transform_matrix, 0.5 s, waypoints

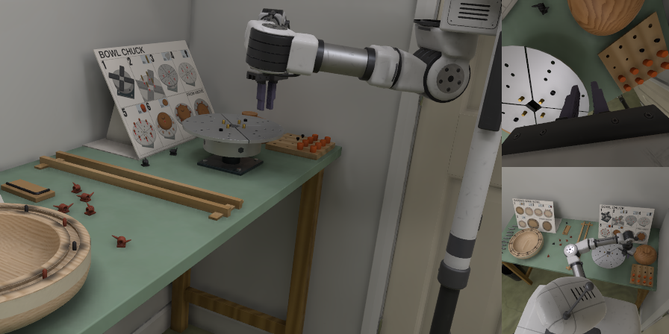R 689 -139 142, -1 -1 -100, -42 -91 1, 22. Base. Camera 92 1239 468, 39 -86 -32, -90 -44 8
matrix: 0.909 -0.416 -0.005 0.689 -0.416 -0.909 -0.010 -0.139 0.000 0.011 -1.000 0.142; gripper: 0.022
base: 0.000 0.000 0.000

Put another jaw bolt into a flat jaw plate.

matrix: 0.982 0.190 -0.002 0.664 0.190 -0.982 -0.013 -0.212 -0.004 0.012 -1.000 0.142
